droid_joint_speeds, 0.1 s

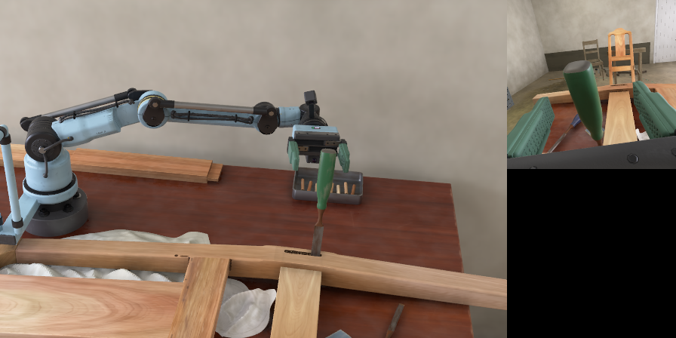R joints -13 75 97 -92 93 -93, 611 -79 1054, 17 -98 3, -98 -17 6, 92. Camera 628 -1559 1947, -9 85 -53, 99 12 2

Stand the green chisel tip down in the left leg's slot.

[-0.18, 0.17, -0.25, 0.00, 0.18, -0.01, 0.02]
